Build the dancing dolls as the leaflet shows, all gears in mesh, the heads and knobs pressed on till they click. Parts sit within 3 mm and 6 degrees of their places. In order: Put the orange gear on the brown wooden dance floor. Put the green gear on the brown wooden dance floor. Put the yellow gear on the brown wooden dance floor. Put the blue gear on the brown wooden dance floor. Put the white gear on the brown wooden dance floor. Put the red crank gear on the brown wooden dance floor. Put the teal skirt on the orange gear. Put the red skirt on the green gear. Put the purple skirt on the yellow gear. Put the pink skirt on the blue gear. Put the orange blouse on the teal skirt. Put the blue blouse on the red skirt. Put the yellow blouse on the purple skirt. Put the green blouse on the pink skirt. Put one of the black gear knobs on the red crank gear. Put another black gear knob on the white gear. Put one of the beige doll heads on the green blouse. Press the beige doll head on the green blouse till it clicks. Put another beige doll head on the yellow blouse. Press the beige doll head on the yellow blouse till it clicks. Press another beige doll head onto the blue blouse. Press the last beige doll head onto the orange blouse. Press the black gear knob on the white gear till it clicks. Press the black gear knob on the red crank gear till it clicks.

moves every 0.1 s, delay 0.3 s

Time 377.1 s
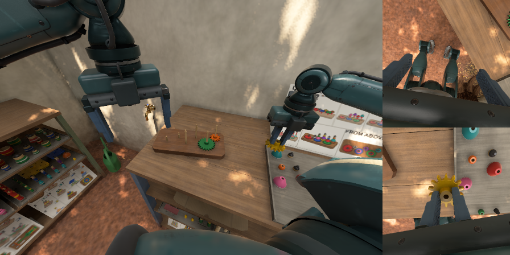C539 R574581332500600499598500480021e625539280 L474547305500600500593500537110e409515275

R457499528501497500500e469509546
R455501526501497500500
R455501524501497500500
R456501524500497500500
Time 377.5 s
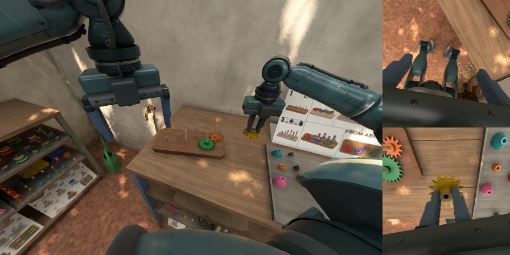C539 R556580344500600499599500485021e614545302 L474548305500600500593500537110e409515275

R458501525500498501500
R458501524501498501500e463495526
R458500525501497500500e463489523
R460498523
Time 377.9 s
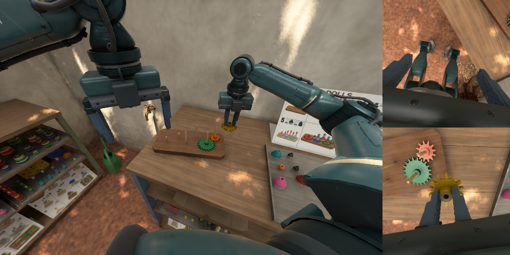C539 R539580354500600499599499488021e601548314 L474548305500600500593500537110e409515275

R462499521501498501500
R468501518
R473502516
R478505512
